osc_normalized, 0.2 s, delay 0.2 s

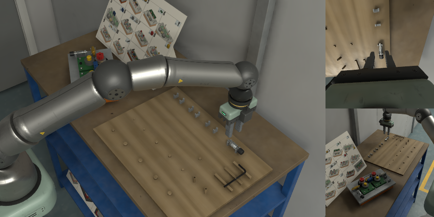R 657 -288 91, 0 0 -100, 100 -2 0, 30. Base. Camera -40 -836 1040, 43 56 -71, 80 -60 0

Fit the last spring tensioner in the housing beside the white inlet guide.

[0.001, -0.003, -0.001, 0.000, 0.000, 0.000, 0.46, 0.000, 0.000, 0.000]
